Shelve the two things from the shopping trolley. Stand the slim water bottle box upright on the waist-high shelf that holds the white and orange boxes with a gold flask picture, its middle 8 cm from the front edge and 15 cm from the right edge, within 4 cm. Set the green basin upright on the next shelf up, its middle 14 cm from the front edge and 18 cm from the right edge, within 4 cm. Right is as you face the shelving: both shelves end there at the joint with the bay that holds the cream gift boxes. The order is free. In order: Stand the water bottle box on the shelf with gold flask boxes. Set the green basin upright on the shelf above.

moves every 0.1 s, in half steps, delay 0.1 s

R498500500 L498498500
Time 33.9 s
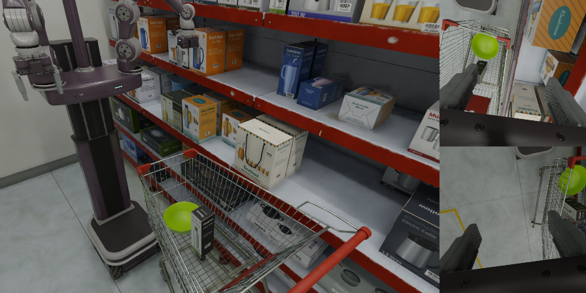C532 R355590468500600500574500567094e328494520 L468589586500600500574500567094e409495589

E510494
E535480
E568461
E599443
E616432
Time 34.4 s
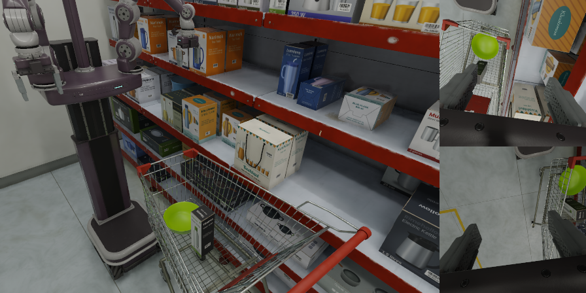C532 R355590468500600500574500567094e328494520 L468589586500600500574500567094e409495589

E618431
E601441
E570460
hold
hold
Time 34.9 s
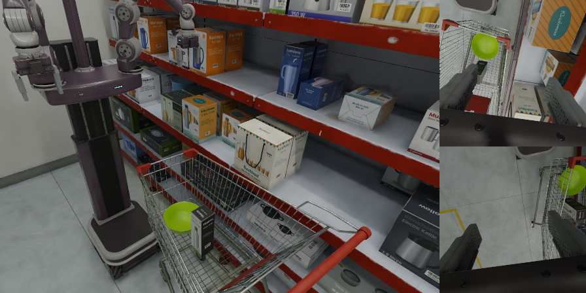C532 R355590469500600500574500567094e328494520 L468589586500600500574500567094e409495589

hold
hold
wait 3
E490505
E466518
E438533
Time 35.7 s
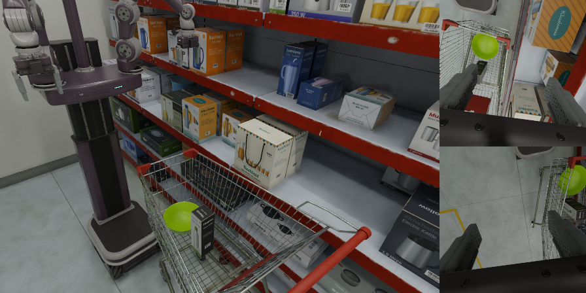C532 R355590468500600500574500567094e328494520 L468589586500600500574500567094e409495589

E421543
E426540
E451527
hold
hold
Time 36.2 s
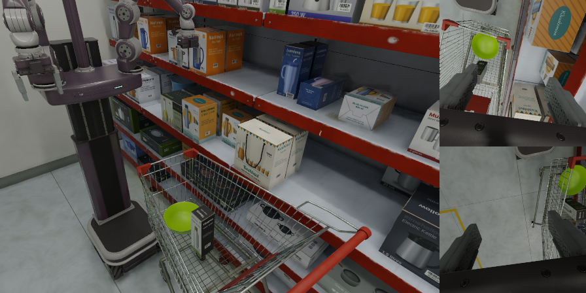C532 R355590468500600500574500567094e328494520 L468589586500600500574500567094e409495589

hold
hold
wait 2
E498500
E482504
E454510
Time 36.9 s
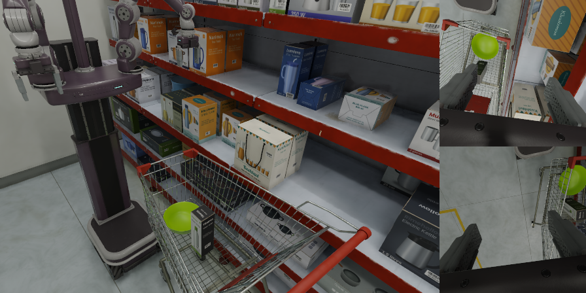C532 R355590468500600500574500567094e328494520 L468589586500600500574500567094e409495589

E420517
E392522
E376526
E377526
E394522
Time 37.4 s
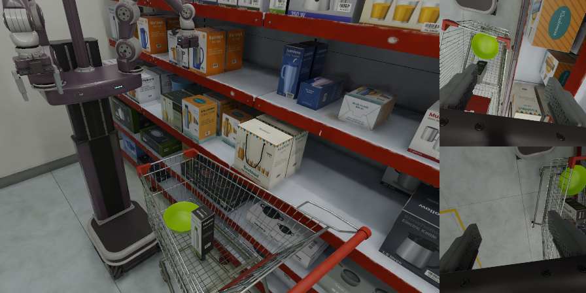C532 R355590468500600500574500567094e328494520 L468589586500600500574500567094e409495589

E424516
hold
hold
hold
hold
